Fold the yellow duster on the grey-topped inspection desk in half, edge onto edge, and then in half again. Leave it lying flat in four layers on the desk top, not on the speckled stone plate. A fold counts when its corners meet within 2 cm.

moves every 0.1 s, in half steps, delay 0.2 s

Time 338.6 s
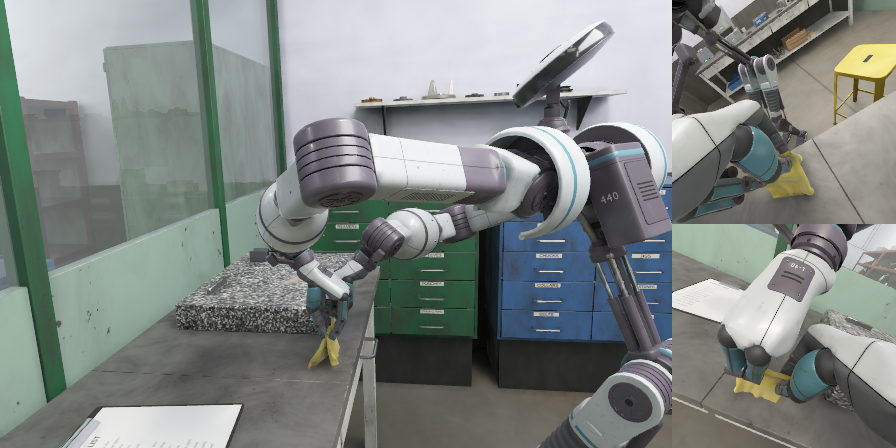C511 R493626528494597478402498518000t521547654i525568656m509556578e593583627 L491622513495600497402496519000t522452651i525430653m509444578e497518429

R545514490496498474500 L545518490494500475500
R536520492497498482500e500502500 L534524493496500484500
R527528493 L527528493498500494500
R522534496501500504500 L522532496502500506500
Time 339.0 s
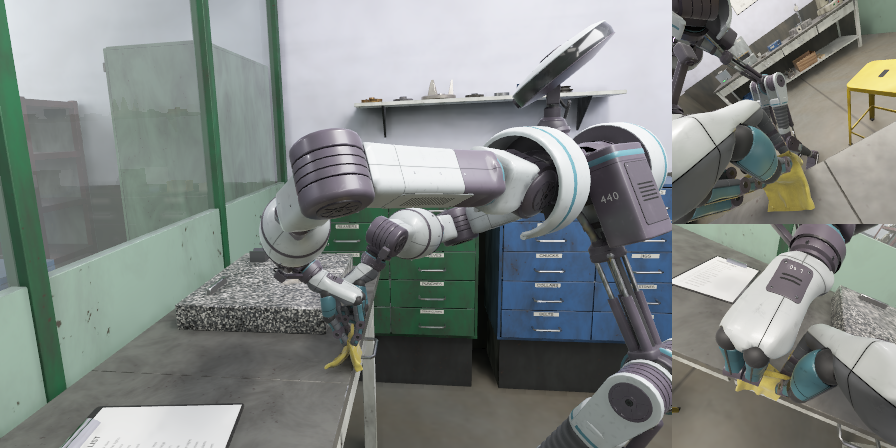C511 R505629525512596475403516518000t521547654i525568656m509556578e594585627 L503626510514599493403515519000t522452651i525430653m509444578e495523431

R516536498503500515500e528544502 L516534496503500515500
R510534500504500519500e535556497 L510534497504500519500
R506528498503500518500e533554494 L506528498504500519500
R502516499503500510500e519530496 L503516500
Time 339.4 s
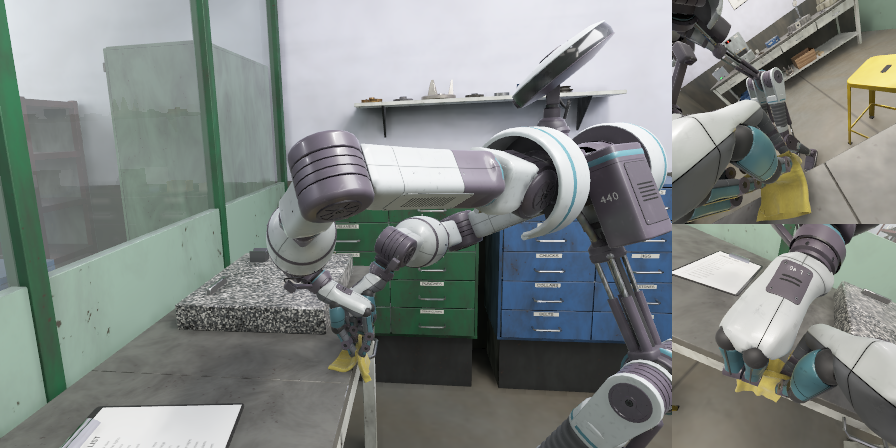C511 R508636525506597476402511518000t521547654i525568656m509556578e597590628 L506632509508600494402509519000t522452651i525430653m509444578e495523431

L500506500
R498502501501500502500
hold
hold
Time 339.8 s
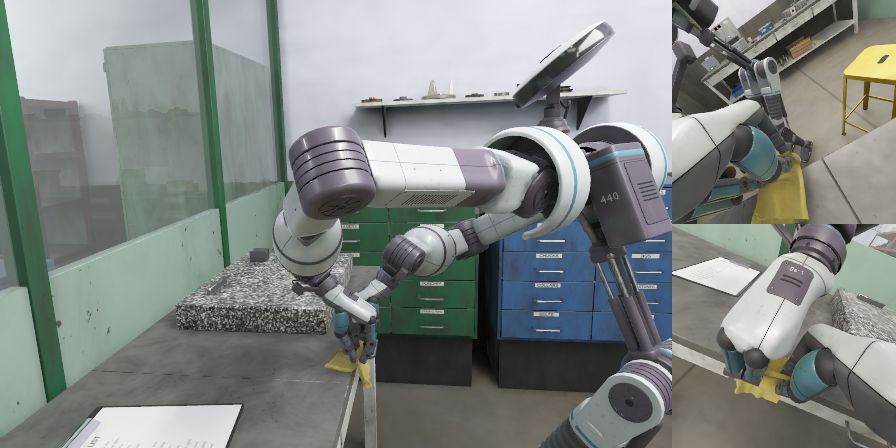C511 R509638525500597477402504518000t521547654i525568656m509556578e601597627 L506635510501600496402502519000t522452651i525430653m509444578e495522430

hold
hold
hold
hold
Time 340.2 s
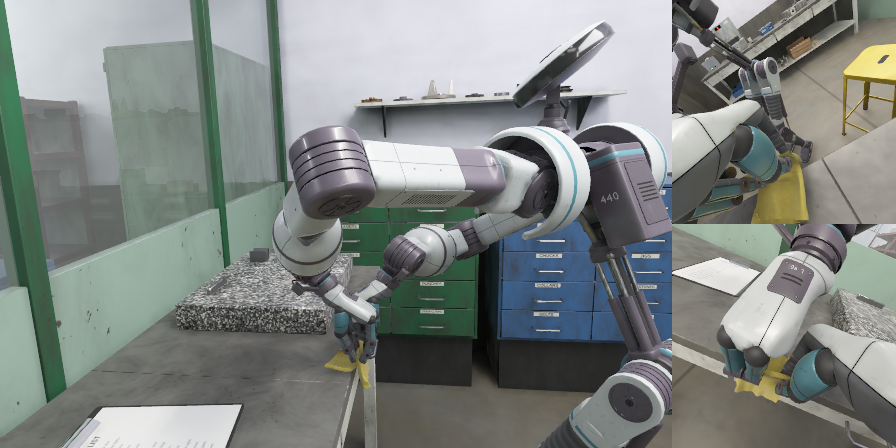C511 R509639525500597478402504518000t521547654i525568656m509556578e601597627 L506635510501600496402502519000t522452651i525430653m509444578e495522430

hold
R496496501e501508494 L496498501
R491492501e503518488 L491496501
R481494504499500498500e504528478 L481498504
R470498507499500496500e496518478 L470502507500500497500
R457504509e487502482 L457506509
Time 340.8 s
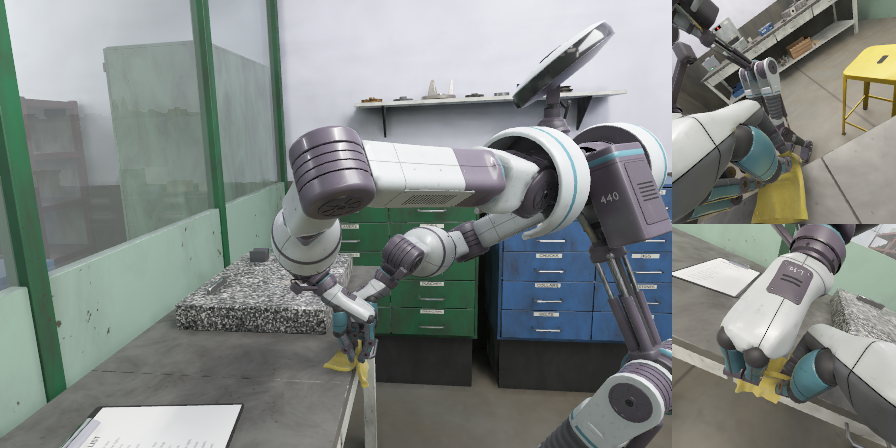C511 R507637525500597477402504518000t521547654i525568656m509556578e602600625 L504635510501600496402502519000t522452651i525430653m509444578e495522430

R448506510500500500500e481490484 L447510511
R440508509e478488484 L438510513
R437506511 L435506512
R434504511e470476485 L435504509
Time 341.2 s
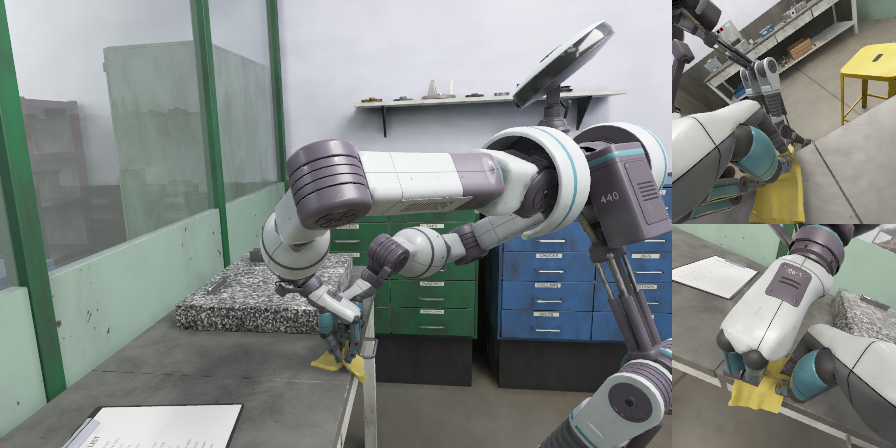C511 R497639527502597477402506518000t521547654i525568656m509556578e598599621 L494636512503600496402503519000t522452651i525430653m509444578e494529432

R437502511e467468489 L438502510
R444502511e473472487 L445504510
R456502507e481486484 L454504508
R469502505 L467504506
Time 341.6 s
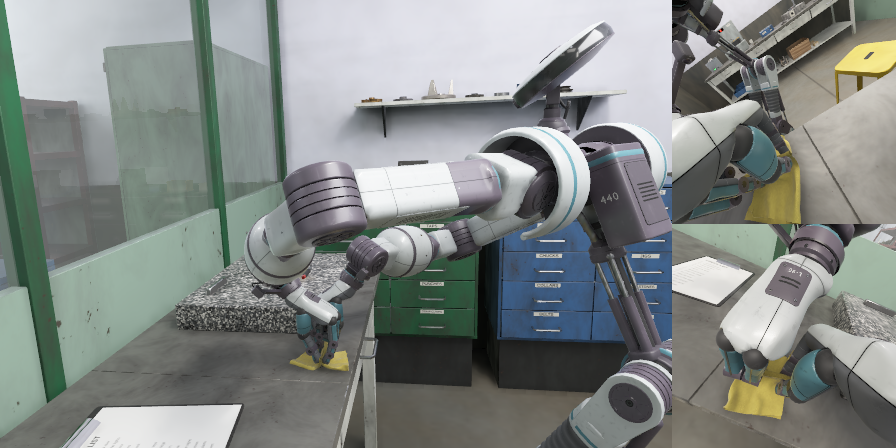C511 R484640529502597477402506518000t521547654i525568656m509556578e592594618 L481637514503600496402504519000t522452651i525430653m509444578e492536434

R481502504 L482504503
L491502501
hold
R500500500
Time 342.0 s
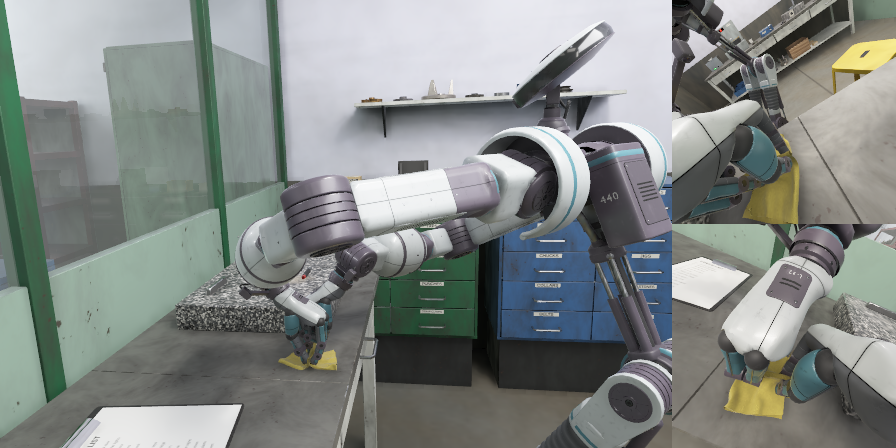C511 R479640530501597477402506518000t521547654i525568656m509556578e590593616 L477638515503600496402503519000t522452651i525430653m509444578e491539435

hold
R500502500t501515495
R500506500t500504498i500496498m500499504 L500508500t500500499i500501500m500500502
R500510500500500503500t500481500i497522501m500499507 L500514500500500503500t499510501i498492501m500502508
R500512500501500504500t500467500i497532500m500497511 L500518500501500504500t499516502i497485501m500504510
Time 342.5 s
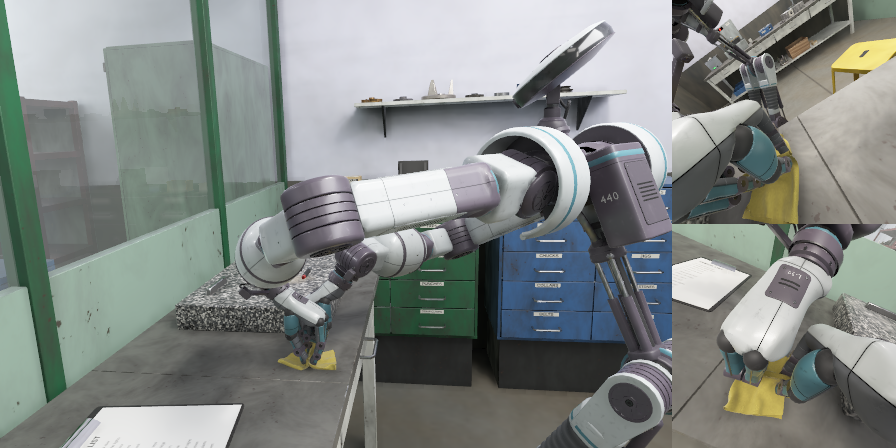C511 R479640530501597477402505518000t521547654i525568656m509556578e590593616 L476638515502600496402503519000t522452651i525430653m509444578e491540436

R502510499t500467500i497529500m500498510 L501514502t500516502i498485501m500501510
Rt500479499i498526497m500498505 L500510500i499491501
R500512500t500492499i498522496m500501504 Lm499498504
Ri499518496 Lt500504500
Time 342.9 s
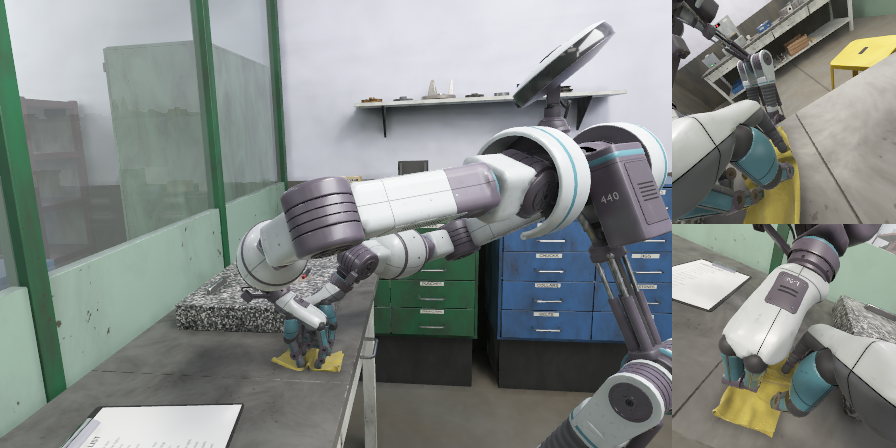C511 R479641530498597477402503518037t521516654i522594656m509553590e591594616 L477640515500600497402501519014t521466653i523416654m509447590e491540436

Ri499512498 Li499498500m500500502
Ri499505500 Lt500503501
R498506501i500500501 Lt500503501
Ri500497502
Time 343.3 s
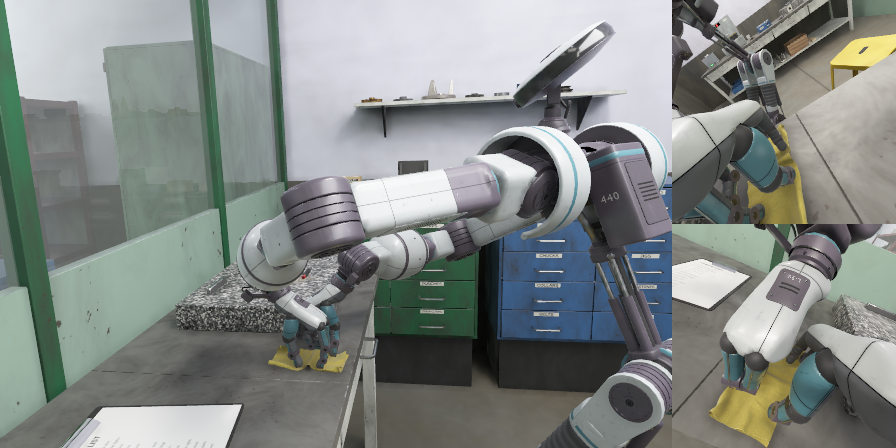C511 R479641530499597477402503518052t521512653i521613652m509554593e591595616 L476640515500600497402501519018t521469653i523415655m508445592e491540436

Rt500501500i500494502 Lt501502501
Rt500505500i500489502m500500498
Rt500509500i501485501m500499496
Rt500512499i501483500 Li500499500
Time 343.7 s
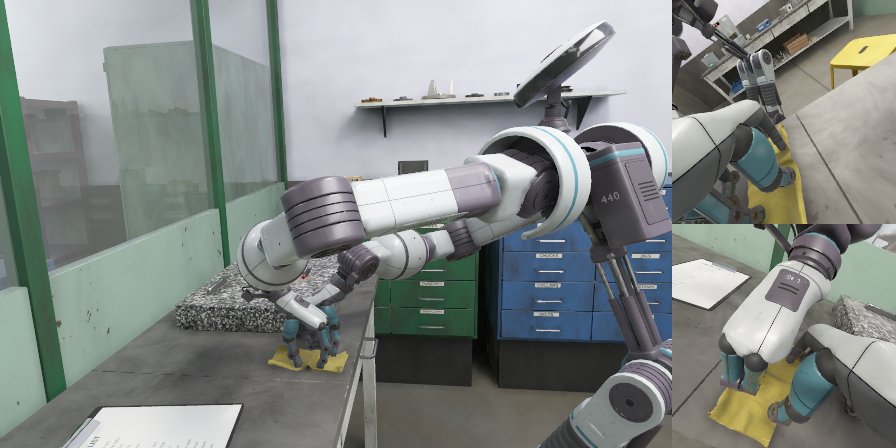C511 R479641530498597478402502518051t521512653i521612654m509554593e591595616 L476640515500600497402500519019t521469653i522414655m509446593e491540436

Rm500500496
Ri500492500m500500496
Rt500503500m500500496
Rm500500496
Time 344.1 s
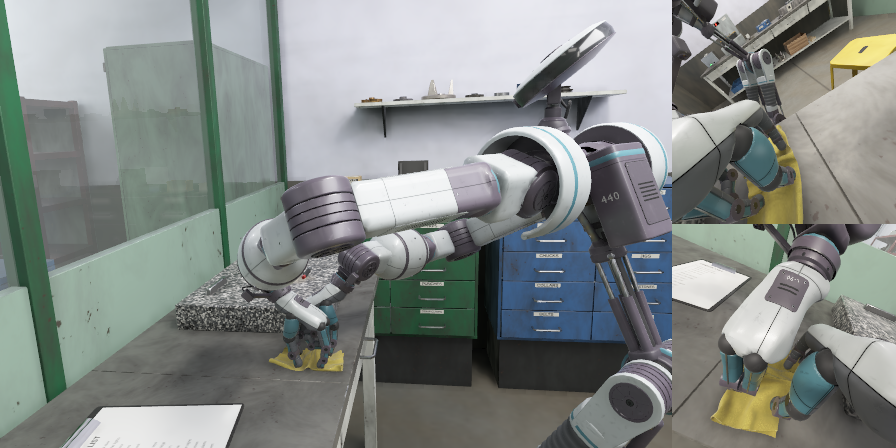C511 R479641530498597478402502518032t521522653i522597654m509553589e592595616 L476640515500600497402500519019t521469653i522414655m509446593e491540436

Rm500501497 Li499500500
Rm500501500
Rm500501502 Li500501500
Rt500499500m500500504 Lt502502500
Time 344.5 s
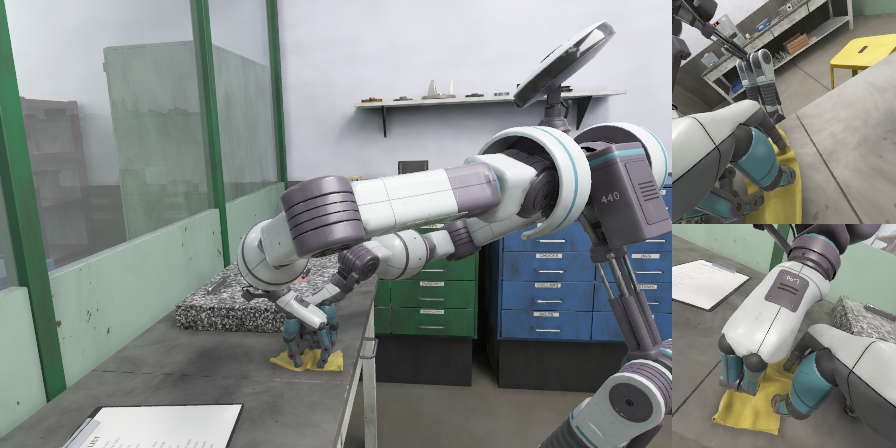C511 R479641530498597478402502518029t521525653i522594654m509554584e591595616 L476640515500600497402500519019t521469653i522414655m509446593e491540436

Ri500499500m500500504
hold
Ri499500500m500500503
hold
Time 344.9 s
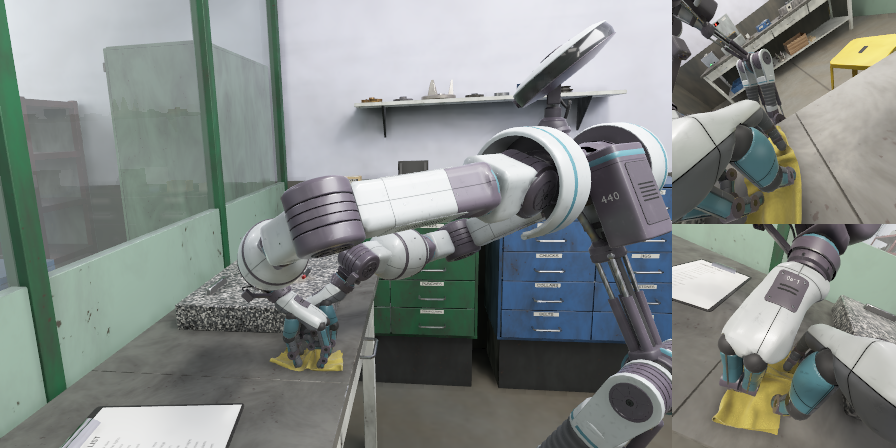C511 R479641530498597478402502518029t521524653i522594654m509554588e591595616 L477640515500600497402500519019t521470653i522414655m509446593e491540436

hold
Rt500497501i500502501m500500501
Rt500487502i500512502m500500502
Rt500476501i500522501m500500502 Lt501501500
Rt500476500i500524500m500500502 Li500501501
Ri500520498
